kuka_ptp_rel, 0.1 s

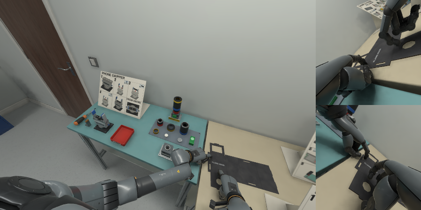R joints -29 13 -23 109 -24 -32 34, 419 -211 9, 21 -1 -98, 98 0 21, 33, tips 17 12 110, 27 80 112, 6 44 75, -13 40 67. L joints 15 6 -51 72 7 -22 10, 525 -109 -14, 22 -22 -95, -65 70 -31, 0, tips 35 -77 95, 30 -114 116, 6 -40 65, -13 -37 59. Torso joints 818. Base. Camera 128 27 730, 71 24 -66, 32 -95 0

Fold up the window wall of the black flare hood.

R: PTP_REL {A1 0.81, A2 -0.06, A3 0.04, A4 -0.50, A5 0.28, A6 -0.30, A7 -0.05}
R: GRIP(33.3)
L: PTP_REL {A1 0.05, A2 -0.01, A3 -0.01, A4 -0.07, A5 0.06, A6 0.02, A7 0.00}
L: SET_index({index_x -0.1, index_y 1.2, index_z 1.3})
